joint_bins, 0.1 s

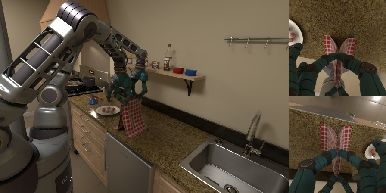R joints -44 49 27 89 -34 56 -63, 402 466 271, 8 21 -97, -85 53 4, 1, tips 0 -17 232, 37 124 232, 0 13 234, -37 124 232. L joints 13 11 -22 97 -16 63 119, 502 616 272, -3 2 -100, 83 -55 -4, 0, tips 0 16 232, 37 -125 232, 0 -13 235, -37 -124 232. Torso joints 143. Camera 541 -620 669, 2 95 -31, 100 0 7

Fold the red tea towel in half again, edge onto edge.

126 126 130 125 130 132 127 0 128 128 128 128 128 128 128 128 128 128 128 128 127 124 127 125 125 134 130 0 128 128 128 128 128 128 128 128 128 128 128 128 128
